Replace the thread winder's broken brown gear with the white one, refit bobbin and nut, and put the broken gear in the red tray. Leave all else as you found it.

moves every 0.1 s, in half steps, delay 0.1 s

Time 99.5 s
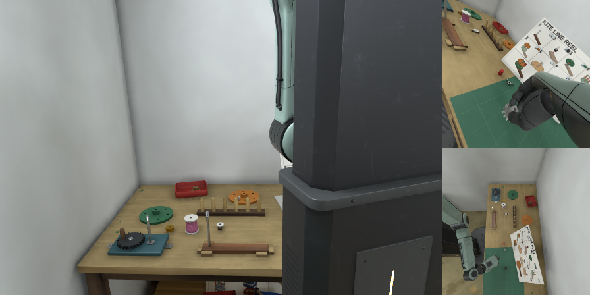C517 R604620449500600500461500592012t520540648i531570650m508572649r487549572e537545411

Rm500494498r500501497
hold
R488498507500494500500
R469494516500482500500r500501498
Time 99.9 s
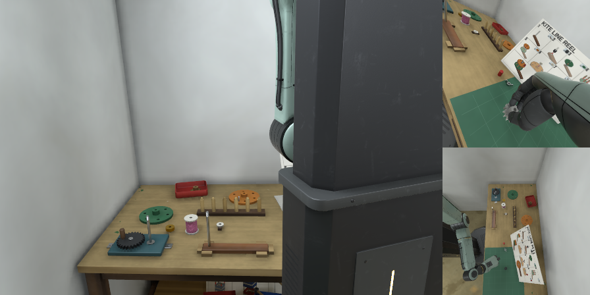C517 R604620449500600500461500592012t520541648i531570650m508572650r487550569e538545411

R446492531500468500500
R424490544500456500500
R413488547500450500500
R413488545501452502500
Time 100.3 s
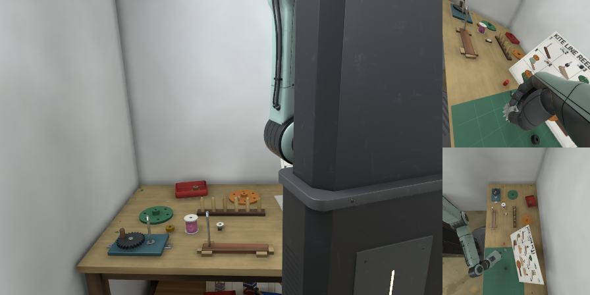C517 R590618457501600499437501578012t520540648i531570650m508572650r487551567e533545408

R418488544501454502500
R418490542501458502500
R418490542501460502500
R417488540503462503500
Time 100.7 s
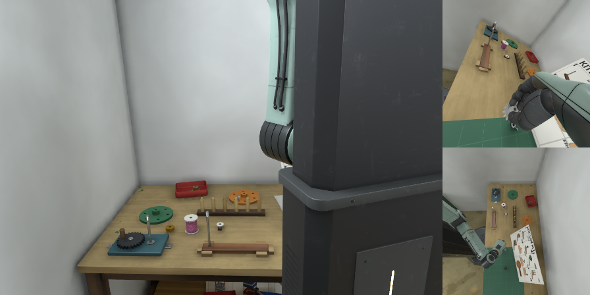C517 R574616466501600499417502556012t520540648i531570650m508572650r487551567e533545405

R417488538503466503500
R415488537501468502500
R413486537501470502500
R411486536501474504500
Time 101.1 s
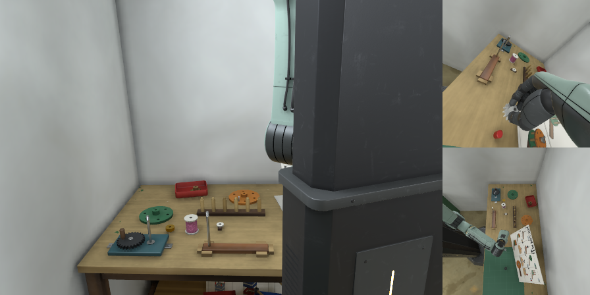C517 R556613474502600499405502531012t520540648i531570650m508572650r487551567e535545402

R408486533501476504500
R404486532503480503500
R401486529503484503500
R395484521501490504500
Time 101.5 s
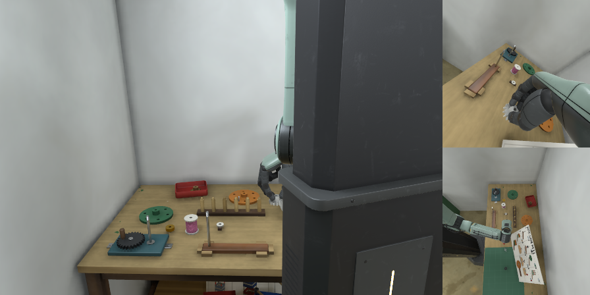C517 R536610482502600500401502512012t520540648i531570650m508572650r487551567e539545403

R392484516501494504500
R390486507
R391486497
R389486488
